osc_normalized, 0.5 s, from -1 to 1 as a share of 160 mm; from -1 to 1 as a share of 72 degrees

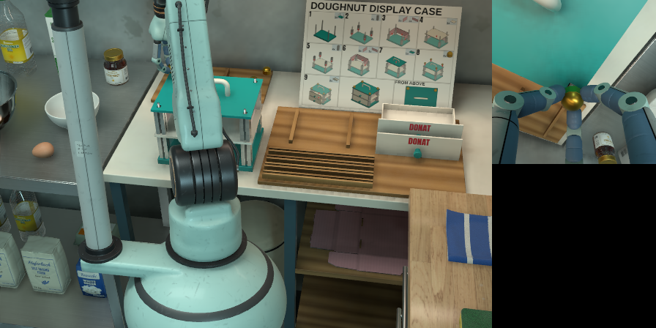R 480 201 198, 0 1 -100, 1 100 1, 19, tips 0 -19 145, 14 8 144, -15 9 144. Base. Camera -1022 -283 1088, 77 15 -61, 17 -99 -3

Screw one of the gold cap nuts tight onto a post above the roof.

[-0.003, -0.011, -0.023, 0.000, 0.000, 0.000, 0.94, 0.000, 0.000, 0.000, 0.000, 0.000, 0.000, -0.008, 0.002, 0.006, 0.000, 0.000, 0.000]
